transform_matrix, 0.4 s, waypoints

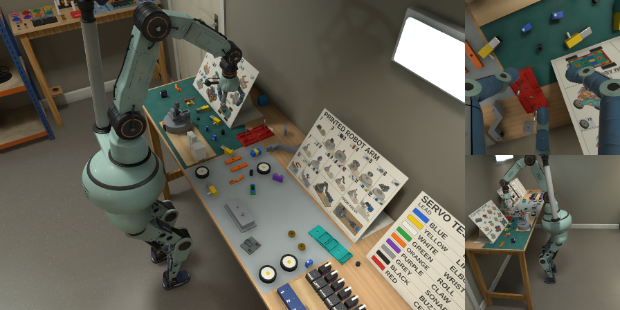R 413 20 1022, -3 6 -100, 76 65 1, 67, tips 0 -42 146, 36 21 147, -36 21 147. Base. Camera -204 -1154 2008, 34 63 -70, 88 -48 -1
matrix: -0.646 0.763 -0.028 0.413 0.761 0.647 0.056 0.020 0.061 0.015 -0.998 1.022; gripper: 0.067; thumb: 0.000 -0.042 0.146; index: 0.036 0.021 0.147; middle: -0.036 0.021 0.147
base: 0.000 0.000 0.000

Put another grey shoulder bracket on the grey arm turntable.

matrix: -0.514 0.858 -0.014 0.493 0.857 0.514 0.025 -0.056 0.028 0.001 -1.000 0.990; gripper: 0.068; index: 0.037 0.021 0.147
